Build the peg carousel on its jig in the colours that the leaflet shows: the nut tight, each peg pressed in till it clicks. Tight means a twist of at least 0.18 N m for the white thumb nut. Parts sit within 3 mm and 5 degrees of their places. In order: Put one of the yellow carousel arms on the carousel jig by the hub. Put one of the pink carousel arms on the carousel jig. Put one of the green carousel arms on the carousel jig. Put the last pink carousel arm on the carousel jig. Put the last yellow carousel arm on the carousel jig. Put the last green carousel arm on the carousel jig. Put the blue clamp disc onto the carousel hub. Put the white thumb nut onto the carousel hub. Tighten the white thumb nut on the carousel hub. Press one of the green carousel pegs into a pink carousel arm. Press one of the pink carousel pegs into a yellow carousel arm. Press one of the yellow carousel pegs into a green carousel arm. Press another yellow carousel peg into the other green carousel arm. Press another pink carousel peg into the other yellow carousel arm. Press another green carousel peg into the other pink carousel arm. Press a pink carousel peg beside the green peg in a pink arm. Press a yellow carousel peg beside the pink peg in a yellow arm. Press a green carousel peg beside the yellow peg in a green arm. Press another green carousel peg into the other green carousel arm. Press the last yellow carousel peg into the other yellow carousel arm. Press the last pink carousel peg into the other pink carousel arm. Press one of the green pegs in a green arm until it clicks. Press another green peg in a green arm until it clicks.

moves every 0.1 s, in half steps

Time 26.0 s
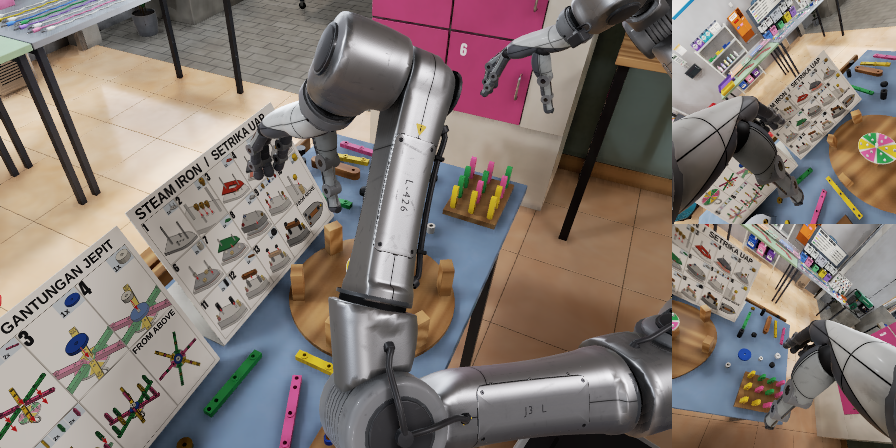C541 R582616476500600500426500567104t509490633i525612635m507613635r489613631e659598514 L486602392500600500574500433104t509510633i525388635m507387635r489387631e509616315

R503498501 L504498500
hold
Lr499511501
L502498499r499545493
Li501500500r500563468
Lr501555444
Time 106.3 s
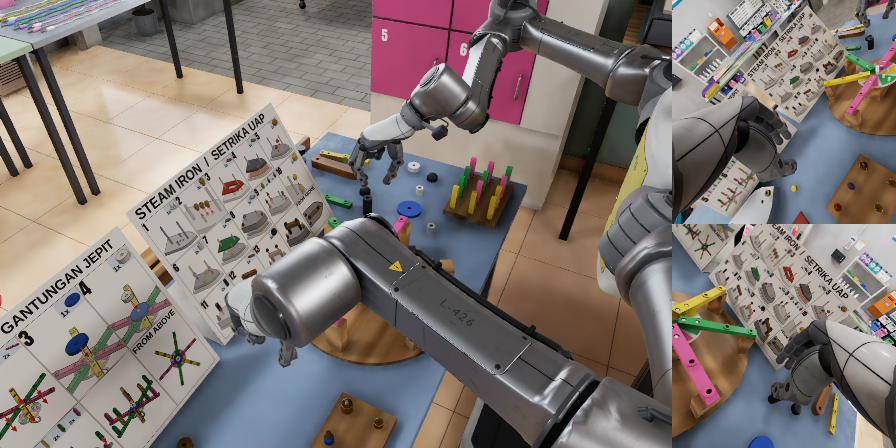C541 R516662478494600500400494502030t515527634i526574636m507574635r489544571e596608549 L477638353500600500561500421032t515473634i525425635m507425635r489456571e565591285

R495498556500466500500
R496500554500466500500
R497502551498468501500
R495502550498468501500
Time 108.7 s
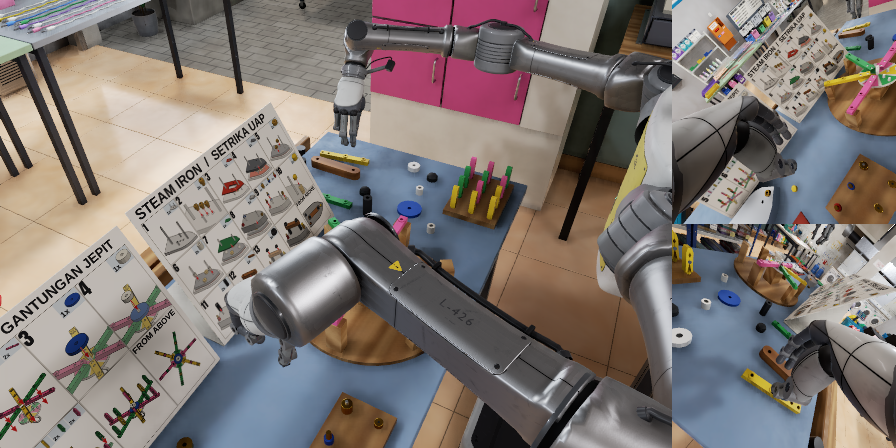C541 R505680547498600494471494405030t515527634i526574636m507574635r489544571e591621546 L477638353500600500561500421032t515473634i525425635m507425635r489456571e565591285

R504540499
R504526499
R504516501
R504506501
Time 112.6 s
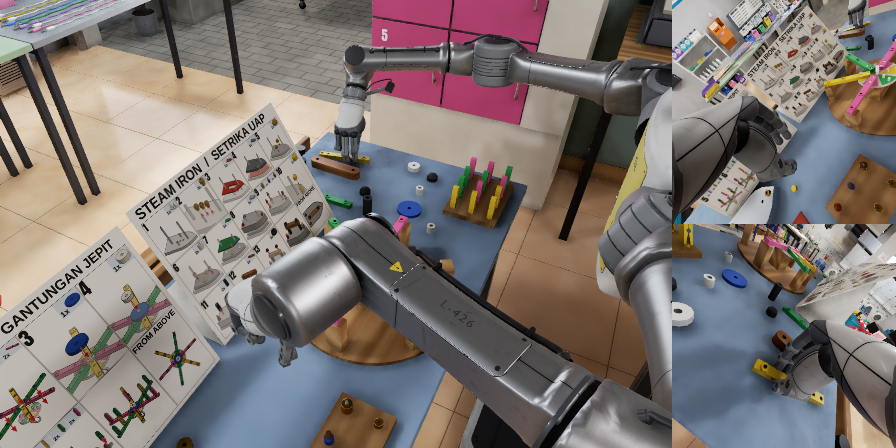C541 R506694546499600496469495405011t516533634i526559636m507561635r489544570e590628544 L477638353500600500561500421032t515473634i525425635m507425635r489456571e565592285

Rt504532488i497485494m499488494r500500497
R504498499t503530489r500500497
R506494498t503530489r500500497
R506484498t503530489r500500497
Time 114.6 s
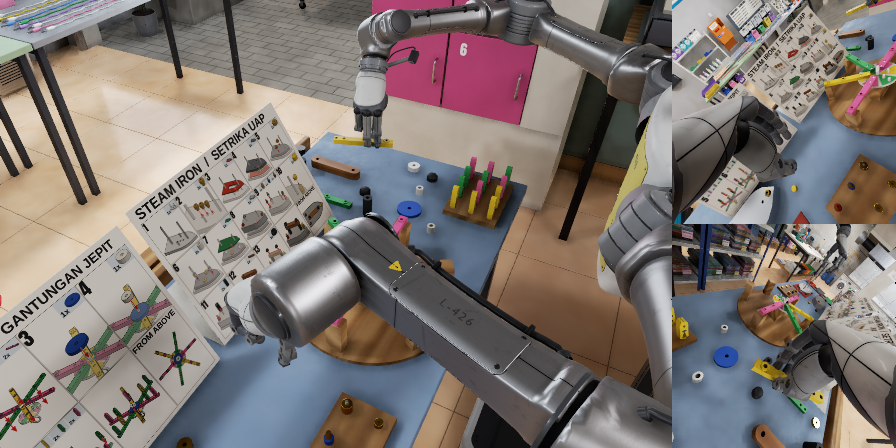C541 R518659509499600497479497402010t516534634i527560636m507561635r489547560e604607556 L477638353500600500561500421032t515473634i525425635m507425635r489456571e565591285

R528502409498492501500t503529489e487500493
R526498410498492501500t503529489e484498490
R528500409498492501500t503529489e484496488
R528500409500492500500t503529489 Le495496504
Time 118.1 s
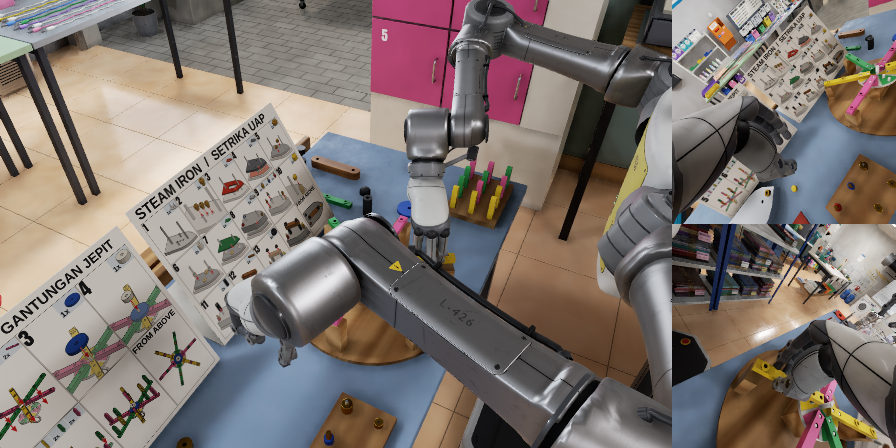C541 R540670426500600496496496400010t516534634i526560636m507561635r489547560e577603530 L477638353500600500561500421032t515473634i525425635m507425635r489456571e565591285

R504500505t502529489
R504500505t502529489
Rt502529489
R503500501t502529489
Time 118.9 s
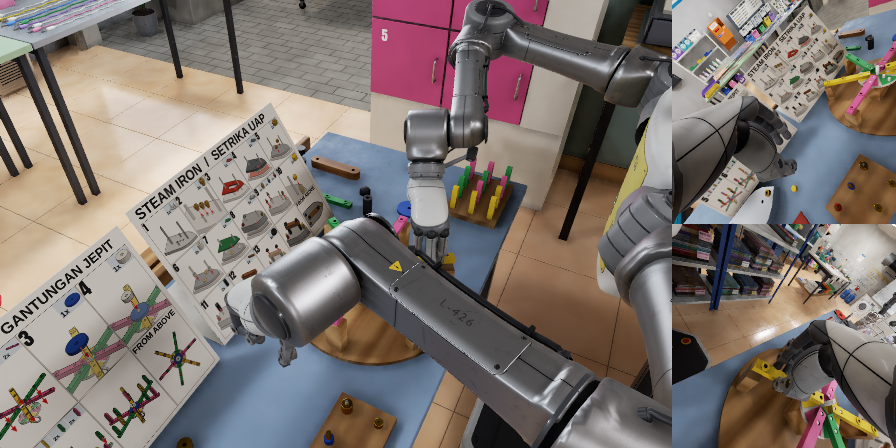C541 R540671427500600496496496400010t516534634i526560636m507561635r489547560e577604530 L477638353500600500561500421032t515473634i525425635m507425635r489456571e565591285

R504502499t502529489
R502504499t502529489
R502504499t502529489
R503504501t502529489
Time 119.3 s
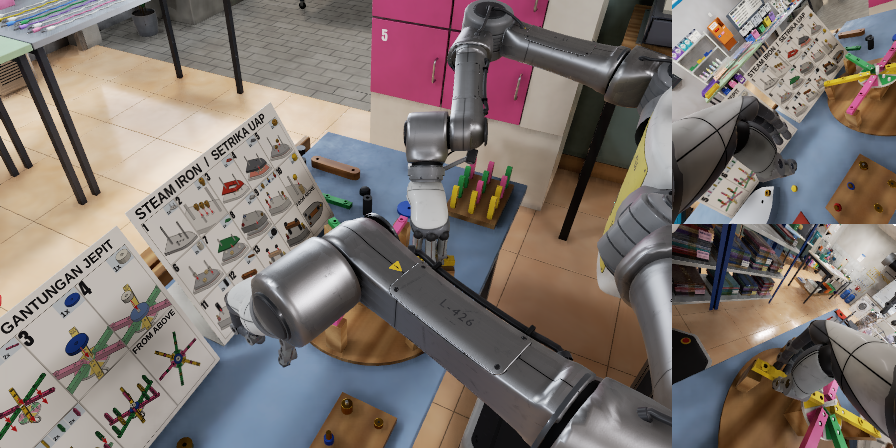C541 R540672426500600496496496400010t516534634i526560636m507561635r489547560e577605530 L477638353500600500561500421032t515473634i525425635m507425635r489456571e565591285

R503504501t502529489
R503504501t502529489
R503502501t502529489
R503502501t502529489
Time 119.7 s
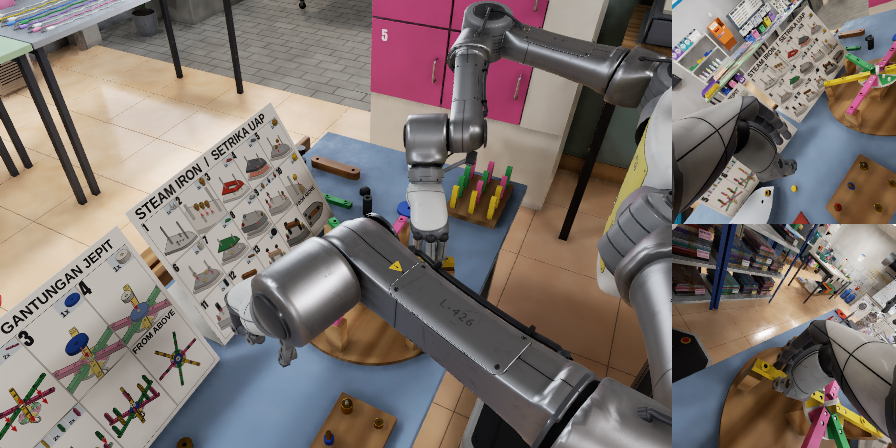C541 R540673427500600496496496400010t516534634i526560636m507561635r489547560e577606530 L477638353500600500561500421032t515473634i525425635m507425635r489456571e565591285

R504502501t502529489
Rt502529489
Rt502529489
Rt502529489
Rt502529489
Rt501522493i497488495m499491496
Rt500508498i499496499m500497499
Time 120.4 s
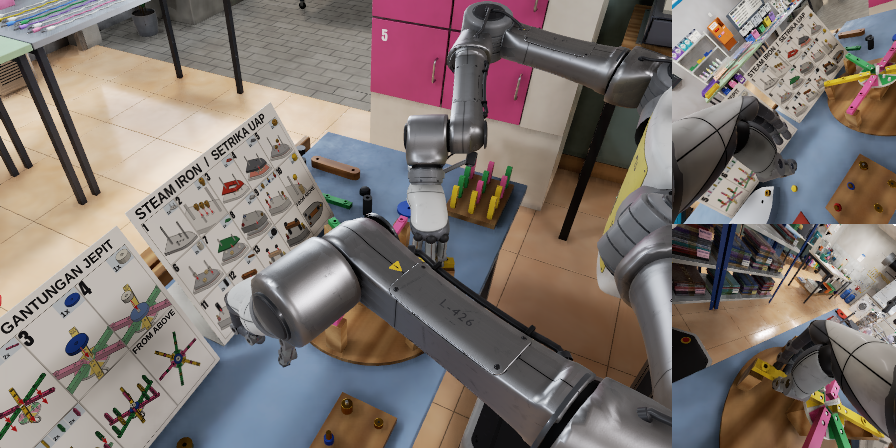C541 R540673427500600496496496400010t516534634i526560636m507561635r489547560e577606530 L477638353500600500561500421032t515473634i525425635m507425635r489456571e565591285

Rt500499500i500501500m500501500
hold
Ri500501500m500501500
Rt500500499i500501500m500501500
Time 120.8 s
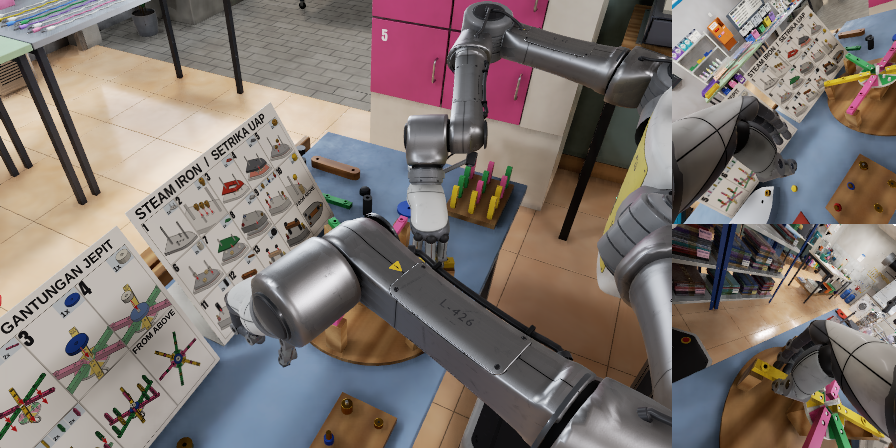C541 R540673427500600496496496400014t515532635i526561636m507563636r489547560e577606530 L477638353500600500561500421032t515473634i525425635m507425635r489456571e565591285

Rt500498500i500503500m500503500
Rt499495499i499508499m500507499r500499503
Rt499493500i499511500m500509500r500497507
Rt499497500i500508500r500497507
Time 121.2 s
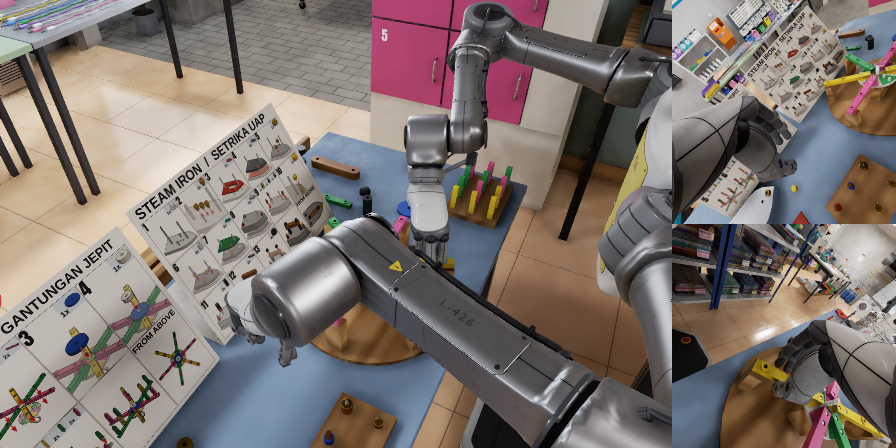C541 R540673427500600496496496400022t515529634i526566636m507568635r489546562e577606530 L477638353500600500561500421032t515473634i525425635m507425635r489456571e565591285

Rt500501500i500504500r500498507
hold
Rr500500503
hold
Rr500500501
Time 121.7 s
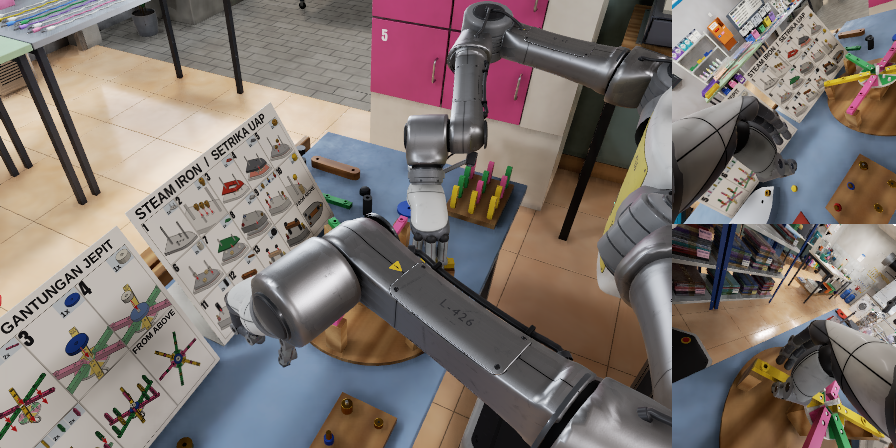C541 R540673427500600496496496400028t515528634i526573636m507573635r489544571e577606530 L477638353500600500561500421032t515473634i525425635m507425635r489456571e565591285

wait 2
R503494501
R503486501
R503474501
R501464504e501476497
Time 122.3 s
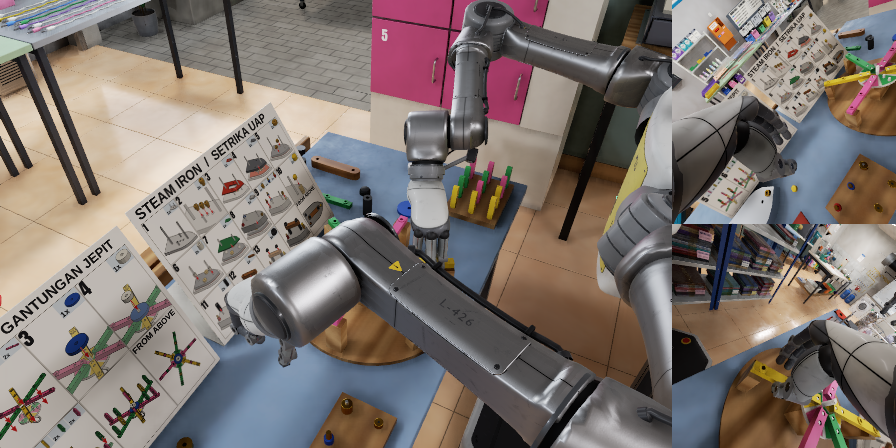C541 R540670427500600496496496400028t515528634i526573636m507573635r489544571e578604530 L477638353500600500561500421032t515473634i525425635m507425635r489456571e565591285

R499454509
R493448519
R481456540500502500500
R468470558500506500500
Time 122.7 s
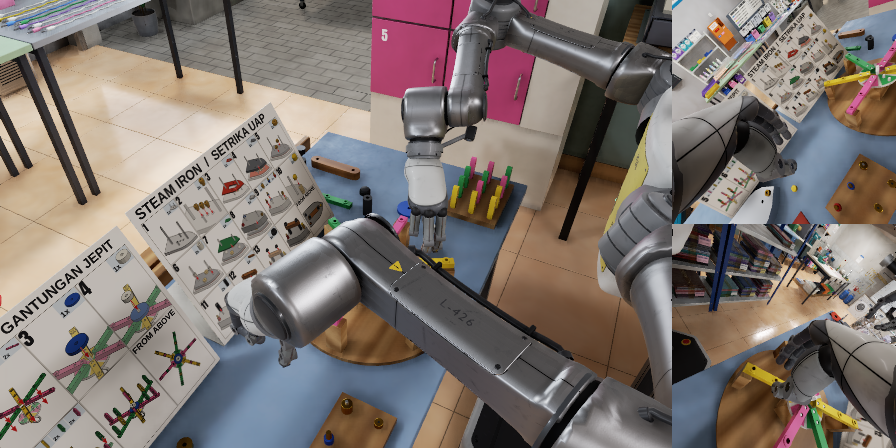C541 R538661431500600496495496400028t515528634i526573636m507573635r489544571e580599533 L477638353500600500561500421032t515473634i525425635m507425635r489456571e565590285

R464486570500510500500
R462496577500512500500e527506531
R462502579500514500500e526508529
R462502579500514500500e526510528
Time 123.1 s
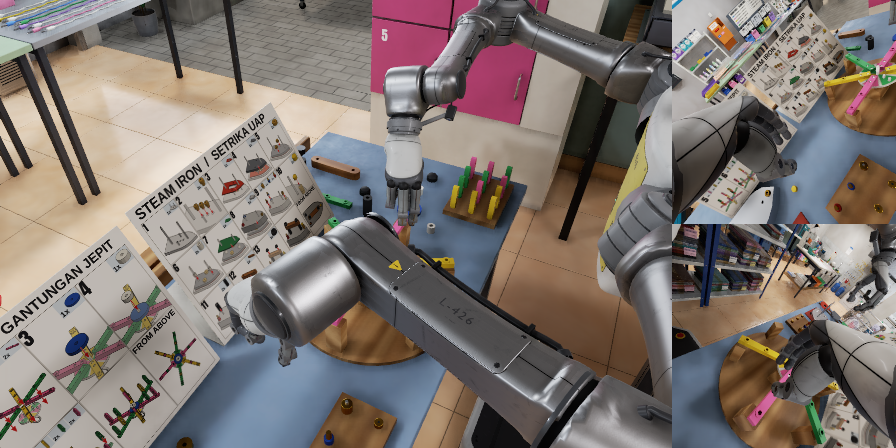C541 R529659448500600496487496401028t515528634i526573636m507573635r489544571e587601541 L477638353500600500561500421032t515473634i525425635m507425635r489456571e565590285

R462502577500516500500
R461502575500516500500
R462502577501516502500
R462502579501516502500
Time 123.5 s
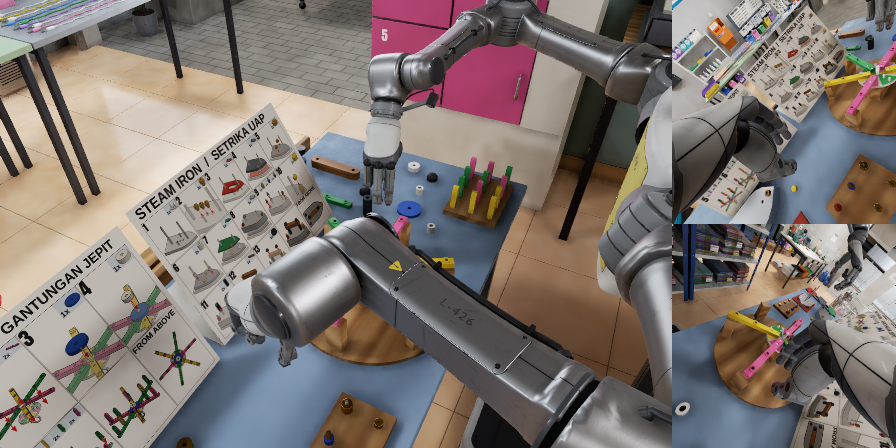C541 R520660465499600495475495403028t515528634i526573636m507573635r489544571e592604546 L477638353500600500561500421032t515473634i525425635m507425635r489456571e565590285

R462500579501516502500e512504511
R462500577500516500500e509502508
R461500575500516500500
R462504577503514501500
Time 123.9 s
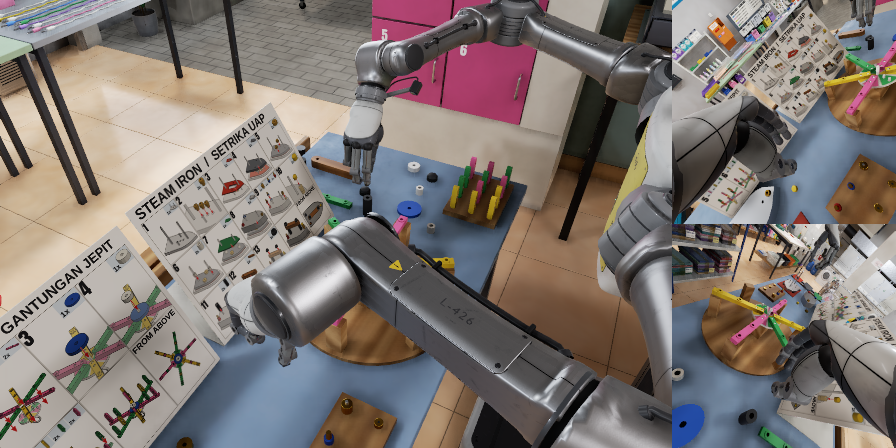C541 R510661482499600495463495407028t515528634i526573636m507573635r489544571e595605549 L477638353500600500561500421032t515473634i525425635m507425635r489456571e565590285

R463512575503510501500
R467524567501508502500
R475546546e489528493
R483564526
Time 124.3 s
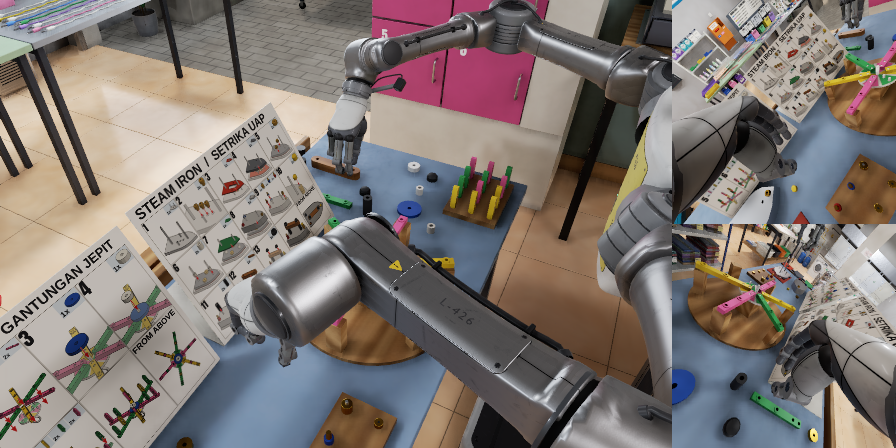C541 R503667496498600495458494409028t515528634i526573636m507573635r489544571e594610549 L477638353500600500561500421032t515473634i525425635m507425635r489456571e565591285

R492568513
R498562507
R501552504
R501540502
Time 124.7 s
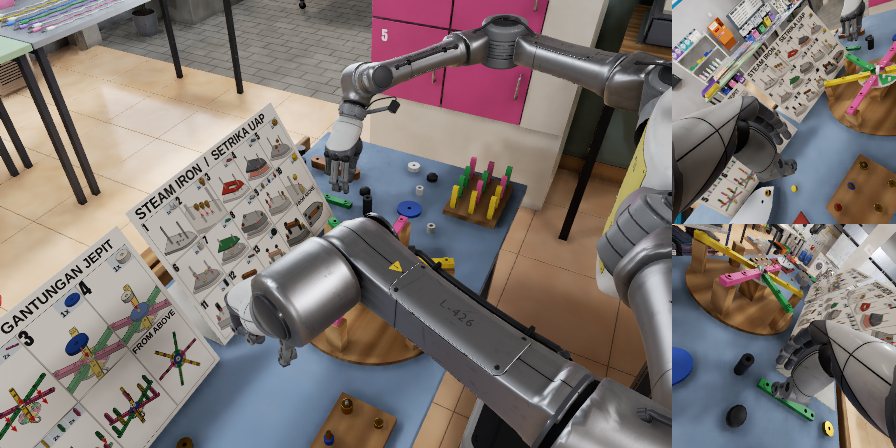C541 R501681498498600495458495409028t515528634i526573636m507573635r489544571e593619548 L477638353500600500561500421032t515473634i525425635m507425635r489456571e565591285

R500526500
R502514499500502500500
R504506501
hold
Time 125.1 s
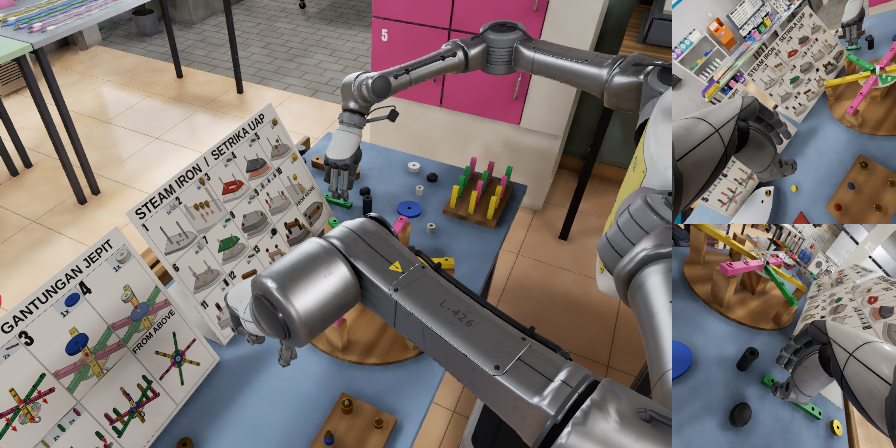C541 R501685498498600495457495410028t515528634i526573636m507573635r489544571e593621547 L477638353500600500561500421032t515473634i525425635m507425635r489456571e565591285

R503498501
hold
hold
R503500501
R503502501
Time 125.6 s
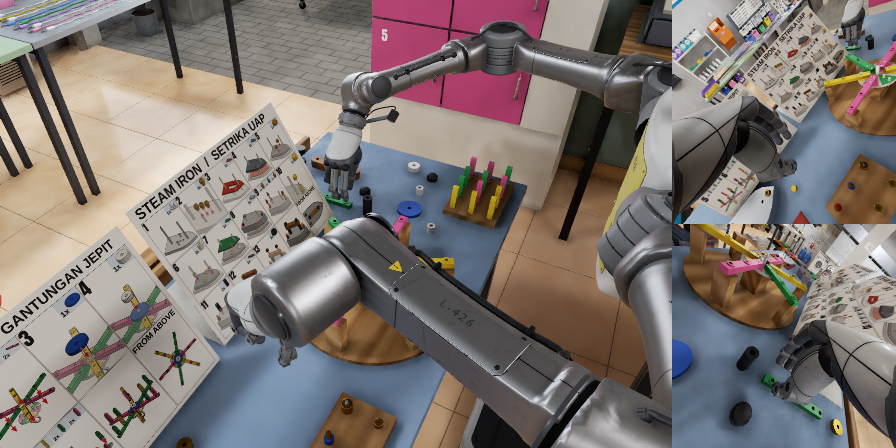C541 R501686498498600495457495410028t515528634i526573636m507573635r489544571e593621547 L477638353500600500561500421032t515473634i525425635m507425635r489456571e565591285

R503506503
R503510503e492502494
R503516501
R503518501
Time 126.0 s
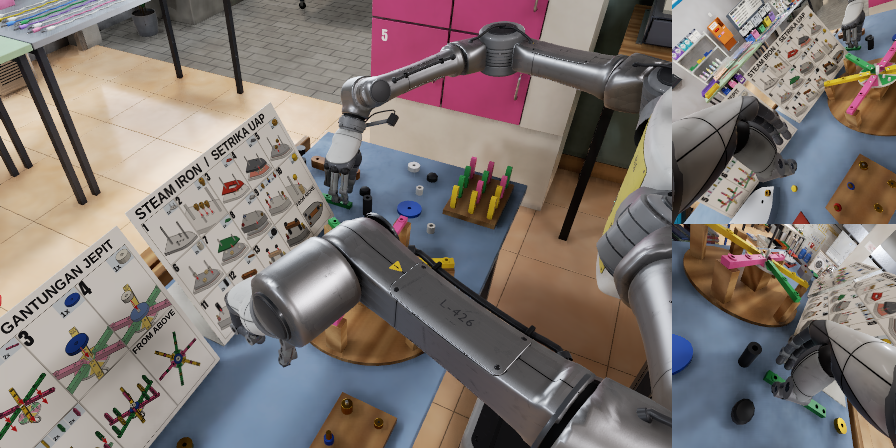C541 R501689498498600495457495410028t515528634i526573636m507573635r489544571e592622547 L477638353500600500561500421032t515473634i525425635m507425635r489456571e565591285

R503522503
R503520503
R503516501
R503512501
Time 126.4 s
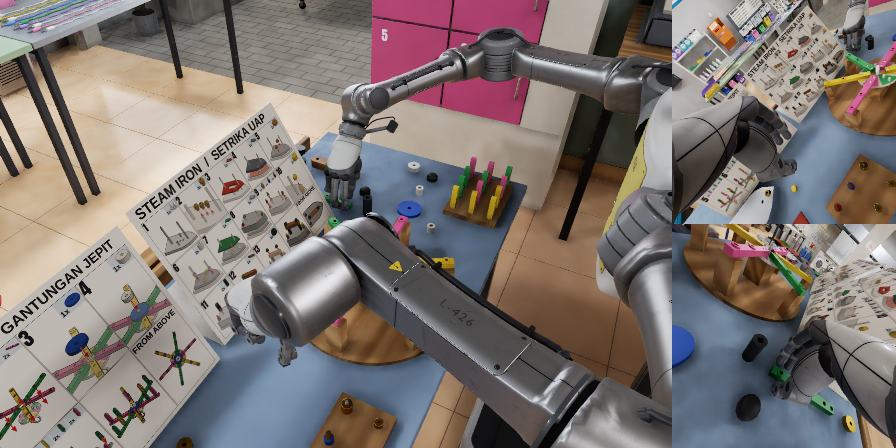C541 R501693499498600495457495410028t515528634i526573636m507573635r489544571e592625546 L477638353500600500561500421032t515473634i525425635m507425635r489456571e565591285

R502508499
R502504499
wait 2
Ri500498500m500498500
Rt501504501i500494500m500495500
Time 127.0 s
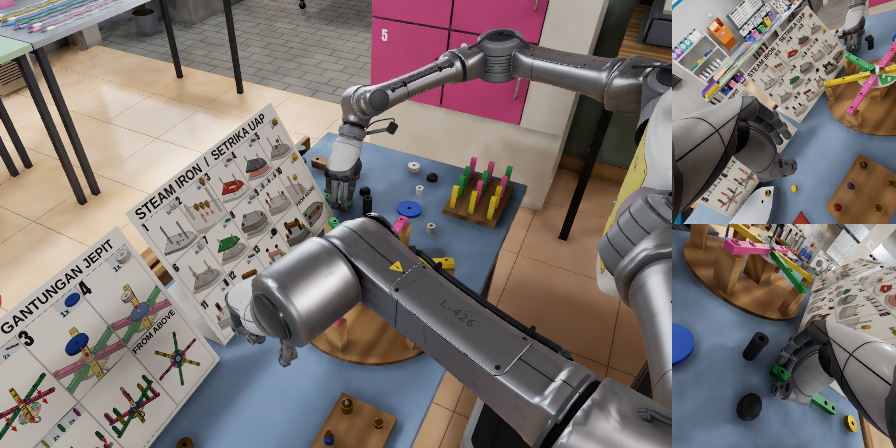C541 R501694499498600496457495410028t515528634i526573636m507573635r489544571e592626546 L477638353500600500561500421032t515473634i525425635m507425635r489456571e565591285

Rm500494500
Rt501505500i500494500m500494500
Rt501507500i500494500m500494500
Rt501507500i500494500m500494500
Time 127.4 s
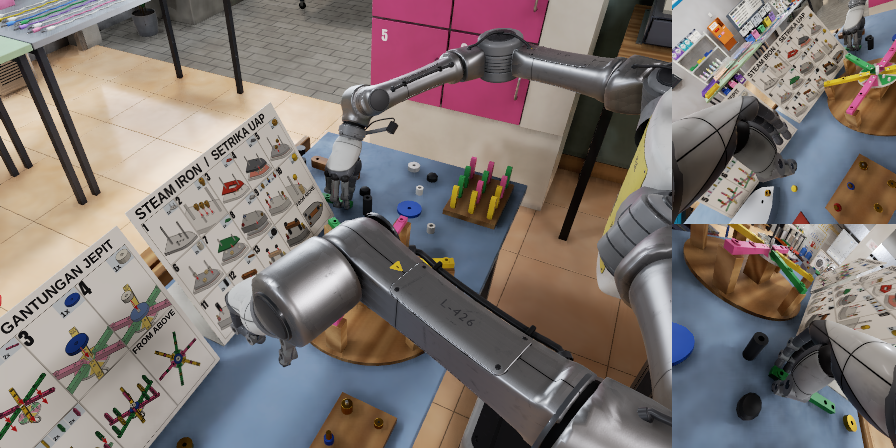C541 R501694499498600496457495410017t515531635i526565636m507565636r489544571e592626546 L477638353500600500561500421032t515473634i525425635m507425635r489456571e565591285

Rt501506500i500494500m500494500
Rt501503499i500494499m500494499
Rt502516495i499494497m499494497r500500499
Rt503529489i497489495m499490494r500500497
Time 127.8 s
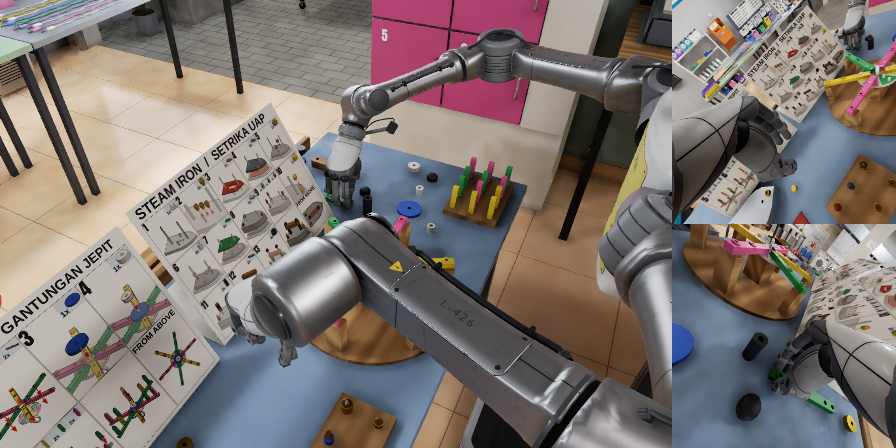C541 R501694499498600496457495410012t515532635i526560636m507561636r489544571e592626546 L477638353500600500561500421032t515473634i525425635m507425635r489456571e565591285

Rt505539483i496486493m498486491
Rt504537484i496484493r500500497
Rt504535485m499485492r500500497
Rt504534485r500500497
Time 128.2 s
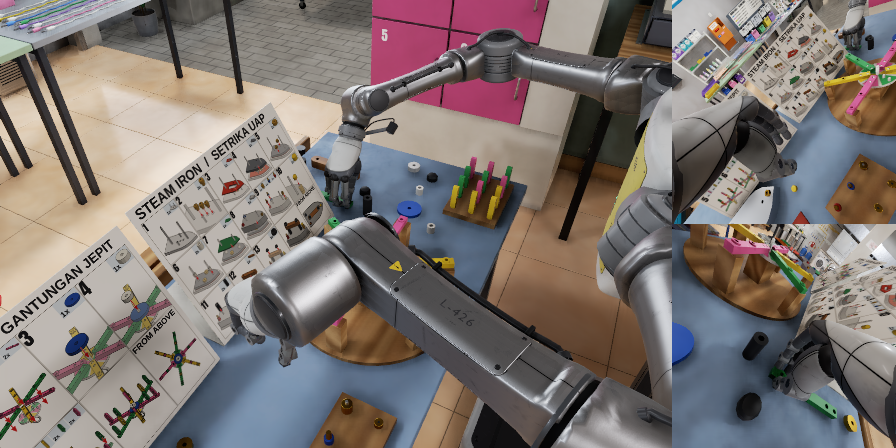C541 R501694499498600496457495410010t516535634i525562635m505561635r489544568e592626546 L477638353500600500561500421032t515473634i525425635m507425635r489456571e565591285

Rt504535485r500500497
Rt504535485r500501497
R504498499t503534485r500501497
R504494499t503534485r500501497
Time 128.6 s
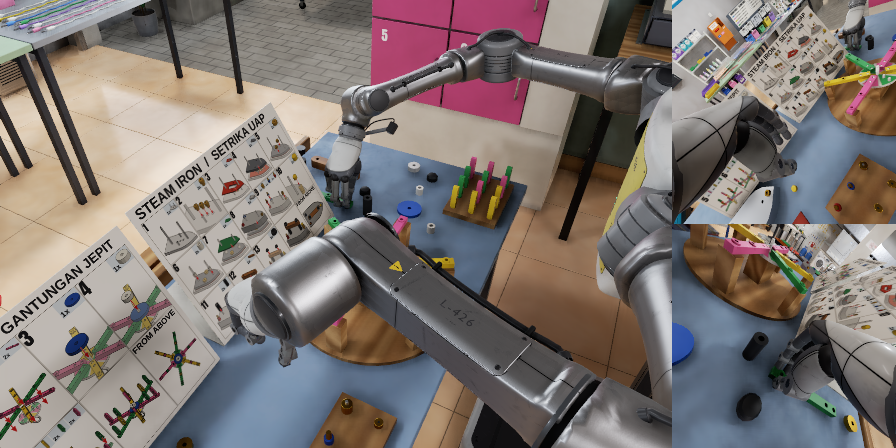C541 R501694499498600496457495410010t516535634i525561635m507561635r489544563e592626546 L477638353500600500561500421032t515473634i525425635m507425635r489456571e565591285

R504484499t503534485
R504474499t503534485r500501498
R506466498t503534485
R506458498t503534485r500502499
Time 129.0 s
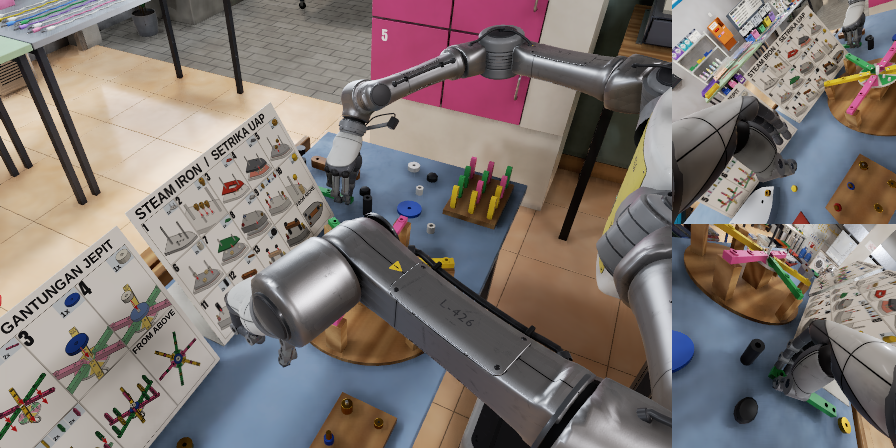C541 R501689498498600495457495410010t516535634i525561635m507561635r489546561e593623547 L477638353500600500561500421032t515473634i525425635m507425635r489456571e565591285

R506448498t503534485e501468502
R508440498t502534485e501462504
R510434497t502534485e503464503 Le494498502
R511428496t502534486e503462503
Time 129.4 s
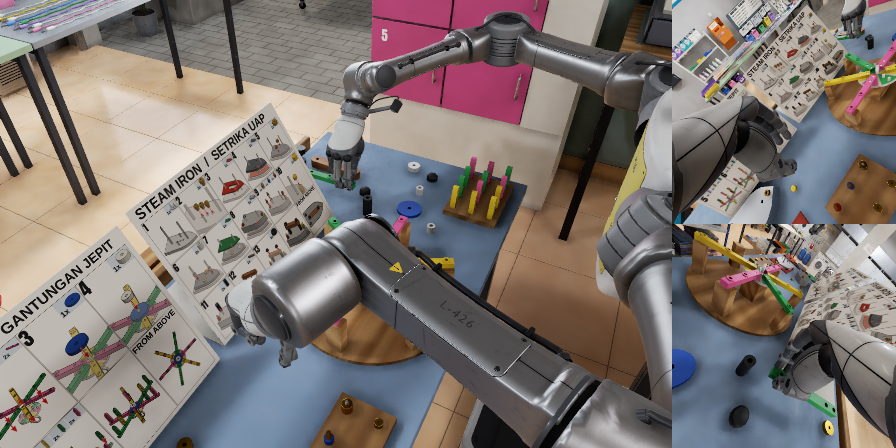C541 R502677498498600496457495410010t516535634i525561635m507561635r489547560e594616549 L477638353500600500561500421032t515473634i525425635m507425635r489456571e565591285

R515422493500502500500t502534486
R525430488500506500500t502534485
R535436478500510500500t502534485
R547452468499510498500t502534485
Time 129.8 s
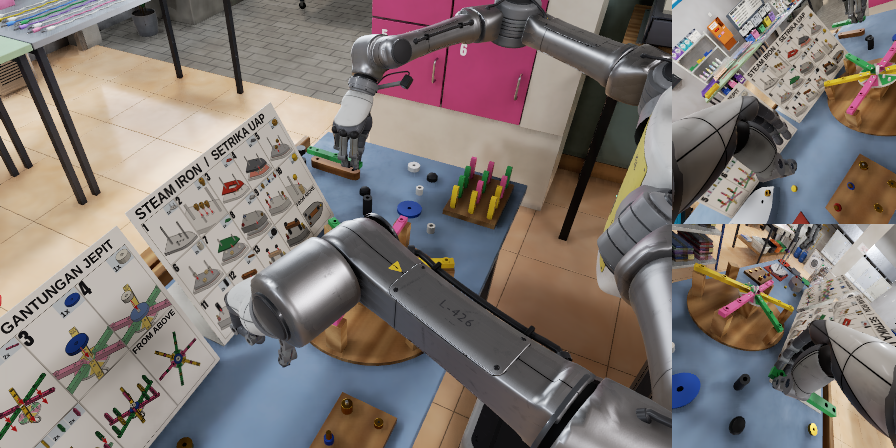C541 R506663496497600496454495411010t516535634i525561635m507561635r489547560e599605551 L477638353500600500561500421032t515473634i525425635m507425635r489456571e565591285

R554470460499510498500t502534485
R559486454498512501500t501534485e530466514
R558492450498514501500t501534485
R552496446500514500500t501534485
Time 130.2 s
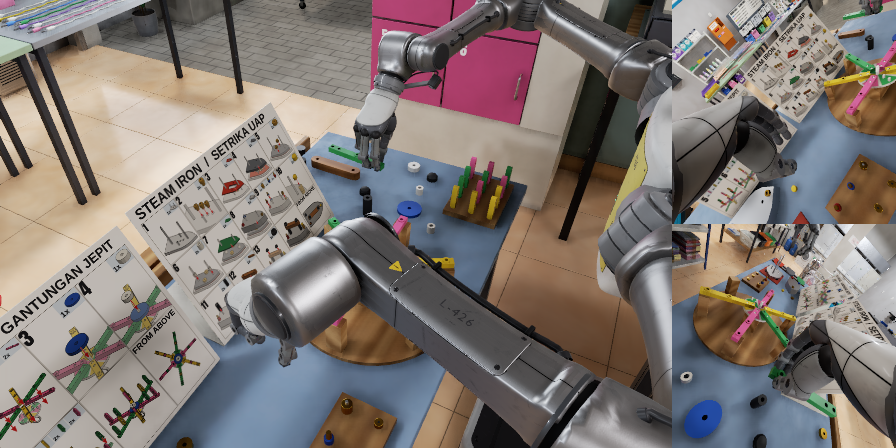C541 R519657485497600496445495417010t516535634i525561635m507561635r489547560e606597555 L477638353500600500561500421032t515473634i525425635m507425635r489456571e565591285

R543498438500514500500t501534485
R535498432497514499500t501534486
R523500428497514499500t501534486
R514502424500514500500t501534485
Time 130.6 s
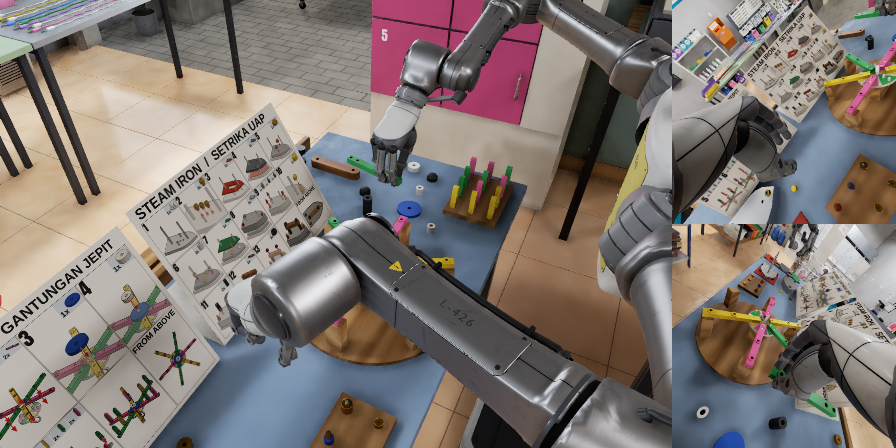C541 R526657470497600496436496423010t516535634i525561635m507561635r489547560e604593553 L477638353500600500561500421032t515473634i525425635m507425635r489456571e565591285

R509500424500514500500t500534485
R509498422498516501500t500534485e454508468
R509496422498516501500t500534485
R511496423498514501500t500534485
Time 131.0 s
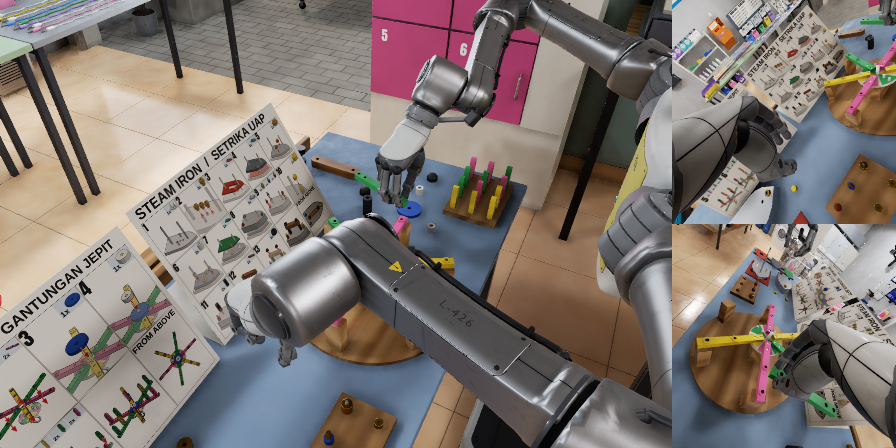C541 R527657453497600497427496431010t516535634i525561635m507561635r489547560e594594546 L477638353500600500561500421032t515473634i525425635m507425635r489456571e565591285

R509498424498514501500t500534485
R507500424500512500500t500534486
R505498423500512500500t500534486
R504498421498510501500t500534485
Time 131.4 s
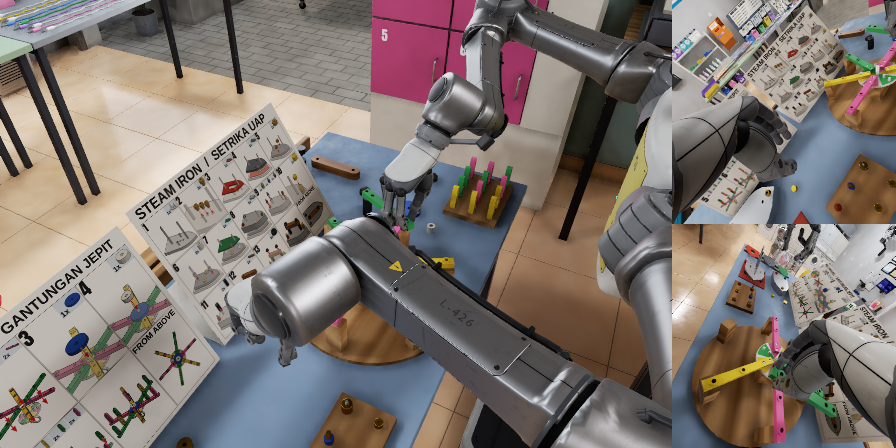C541 R528657435498600497421496439010t516535634i525561635m507561635r489547560e582598535 L477638353500600500561500421032t515473634i525425635m507425635r489456571e565591285

R507500422499508503500t499534485
R509500424501508502500t499534485e452506433
R507500422500506500500t499534485e455500430
R507502422t499534485e461502429
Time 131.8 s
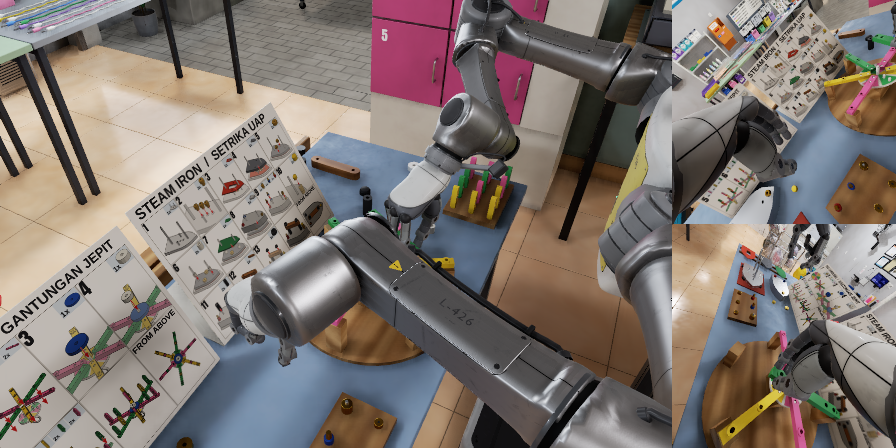C541 R529657418497600497417496444010t516535634i525561635m507561635r489547560e572599521 L477638353500600500561500421032t515473634i525425635m507425635r489456571e565590285

R508502426t499534486e466504433
R509500430t499534486
R508506439t499534485
R507514450t499534485
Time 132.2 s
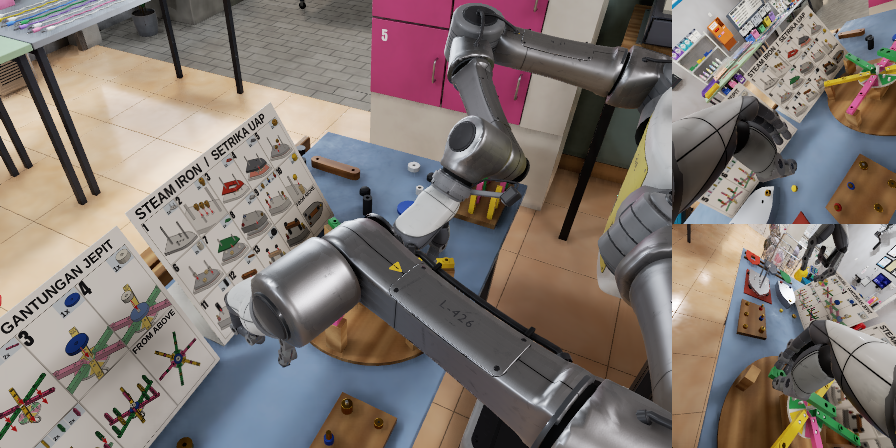C541 R530659402498600497417496444010t516535634i525561635m507561635r489547560e565600507 L477638353500600500561500421032t515473634i525425635m507425635r489456571e565591285

R504522465t498534485
R503528478t498534485
R503526491t498534485
R505522496t498534486
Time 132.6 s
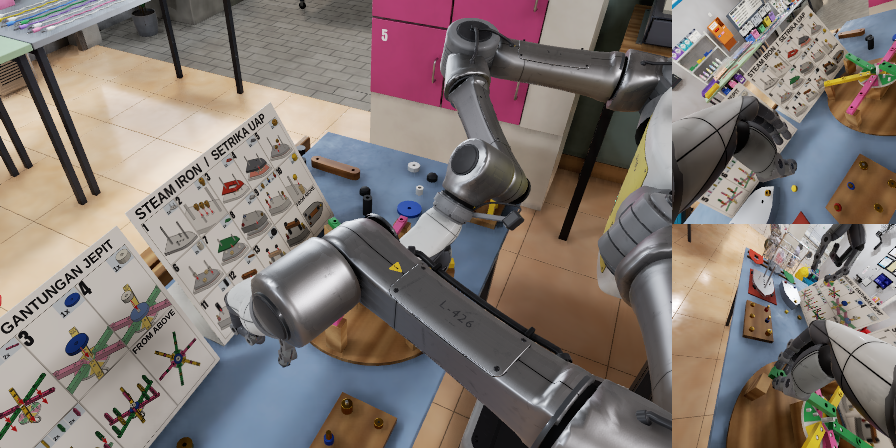C541 R531664396497600497417496444010t516535634i525561635m507561635r489547560e563605501 L477638353500600500561500421032t515473634i525425635m507425635r489456571e565591285

R504516499t498534486
R503510501t498534485
Rt498534485
Rt497534485
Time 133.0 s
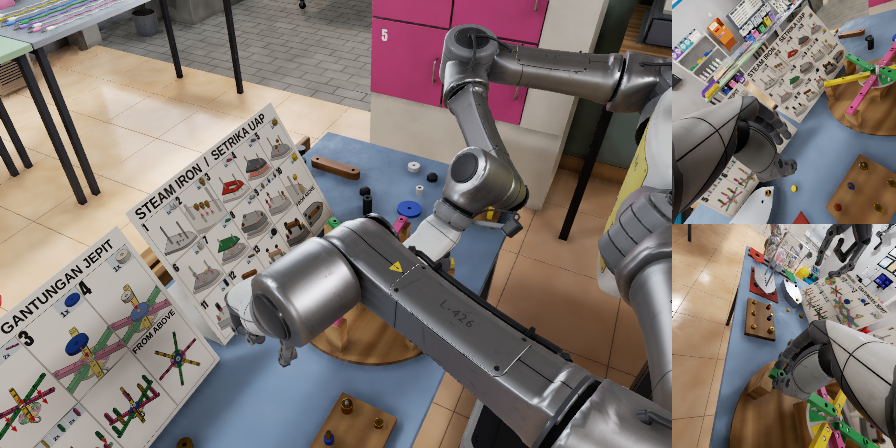C541 R531667396497600497417496444010t516535634i524561635m507561635r489547560e563607501 L477638353500600500561500421032t515473634i525425635m507425635r489456571e565591285

Rt497533485
Rt497533485
R503498501t497533486m499486493
R503500501501502502500t497533486
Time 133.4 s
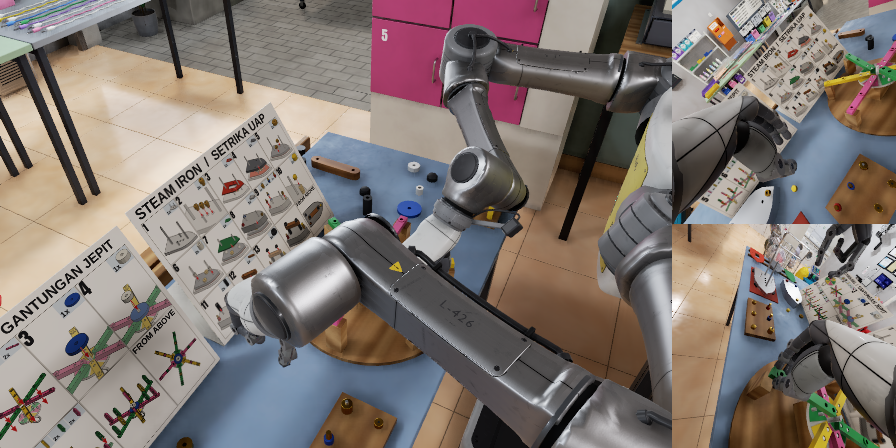C541 R531667396497600497417496444010t516535634i525561635m507561635r489547560e563607501 L477638353500600500561500421032t515473634i525425635m507425635r489456571e565591285

R503504503501504502500t497533486
R503506503501502502500t497533486
R503506501t496533486
R503506501t496533486
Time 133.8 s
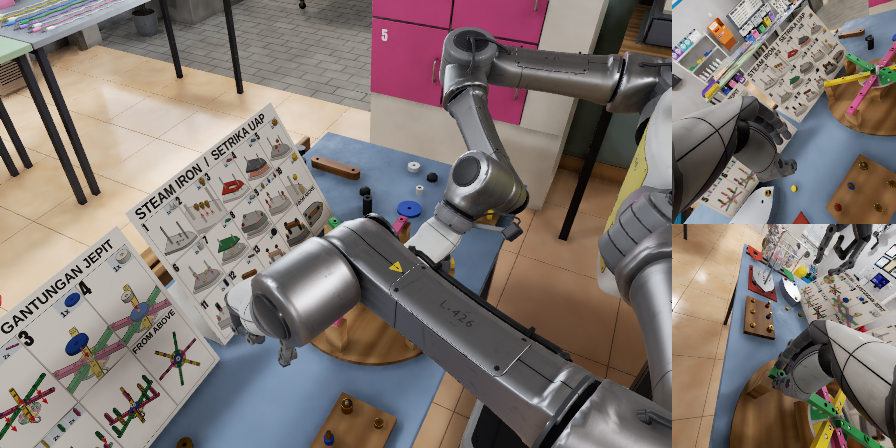C541 R531669397496600497417495445010t516535634i525561635m507561635r489547560e563609501 L477638353500600500561500421032t515473634i525425635m507425635r489456571e565591285

R503504501t496533486
R503504501t496533486
R503504501t496533486
Rt496533486
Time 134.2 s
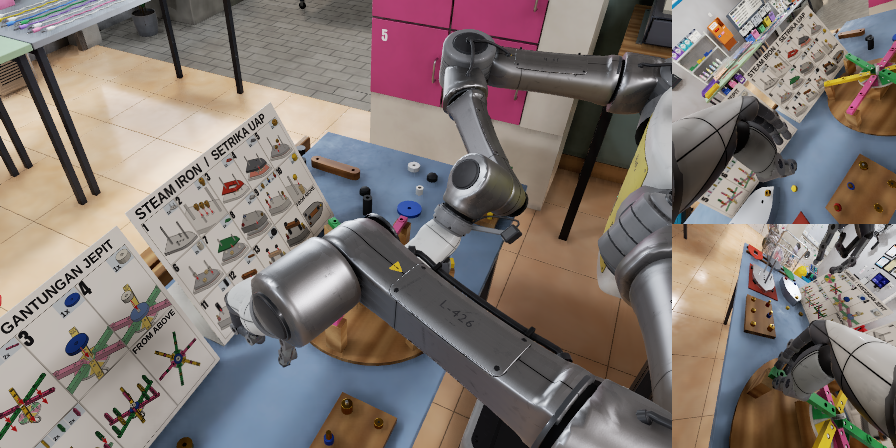C541 R531670397496600497417495445010t516535634i525561635m507561635r489547560e562610501 L477638353500600500561500421032t515473634i525425635m507425635r489456571e565591285

R503502501t496533486
Rt495533486
R502502499t495533486
R502504499t495533486
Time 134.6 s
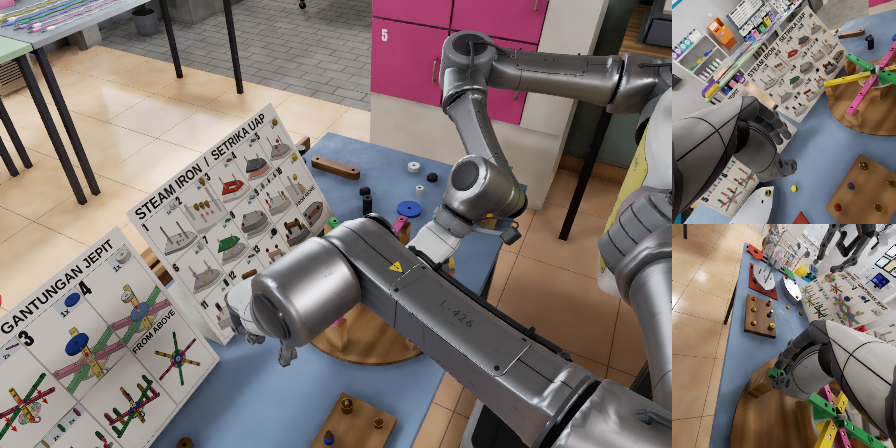C541 R530671397496600497417495445010t516535634i525561635m507561635r489547560e562610501 L477638353500600500561500421032t515473634i525425635m507425635r489456571e565591285

R504506501t495533486i498484493
R504504501t495533486e499498498
R503504501t495533486 Le497496503
R503504501t495533486
